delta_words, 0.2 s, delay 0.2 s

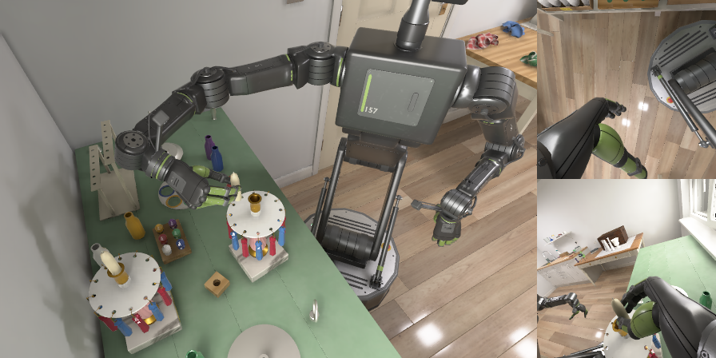R -88 533 482, 78 51 36, 41 2 -91, 14, tips 15 32 124, 24 62 125, 6 59 125, -10 43 58, -21 42 52. L 580 931 659, 34 62 71, 4 -76 65, 96, tips 15 12 123, 21 -106 124, 4 -106 125, -13 -107 122, -28 -104 102. Base. Camera 1630, -1 73 69, 100 1 0

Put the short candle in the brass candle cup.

R down 7 near 5 cw 1 tipright 1 close 14t500509497i499496499m500495498r500500500l500500500 L right 0 tipaway 0 B500500500
